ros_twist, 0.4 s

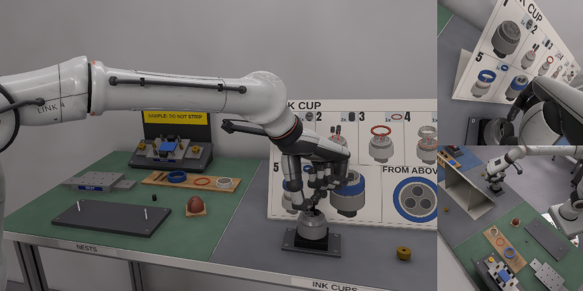R 635 -264 964, -2 -17 -98, 99 -15 0, 0, tips 25 51 155, 26 77 157, 9 64 88, -15 61 79, -32 60 72. Camera -6 -560 1350, 72 62 -33, 64 -77 -6

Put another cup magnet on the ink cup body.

twist: {linear: {x: 0.000, y: -0.001, z: -0.010}, angular: {x: 0.00, y: 0.00, z: 0.00}}
gripper: {position: 0.000}
thumb: {thumb_x: -0.003, thumb_y: 0.000, thumb_z: -0.002}
index: {index_x: 0.000, index_y: 0.000, index_z: 0.000}
middle: {middle_x: 0.000, middle_y: 0.000, middle_z: 0.003}
ring: {ring_x: 0.000, ring_y: 0.000, ring_z: 0.000}
little: {little_x: 0.000, little_y: 0.000, little_z: 0.000}
